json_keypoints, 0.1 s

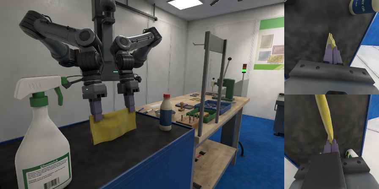R 610 -176 1065, 17 6 -98, 94 30 18, 6. L 558 -22 1066, 18 6 -98, 93 30 19, 5. Base. Camera 1165 -278 1254, -87 45 -18, 46 89 2
{"right": {"points": [588.7, -182.9, 1183.1, 597.5, -180.0, 1062.8, 621.7, -172.3, 1067.5]}, "left": {"points": [536.9, -28.6, 1184.3, 570.3, -17.9, 1068.8, 546.5, -25.6, 1064.0]}, "base": [0.0, 0.0, 0.000]}

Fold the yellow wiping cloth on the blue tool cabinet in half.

{"right": {"points": [580.5, -184.7, 1178.2, 595.3, -179.6, 1058.6, 618.5, -172.2, 1064.4]}, "left": {"points": [528.8, -32.0, 1179.0, 566.6, -20.3, 1065.1, 544.1, -27.6, 1059.5]}, "base": [-0.1, 0.2, 0.000]}
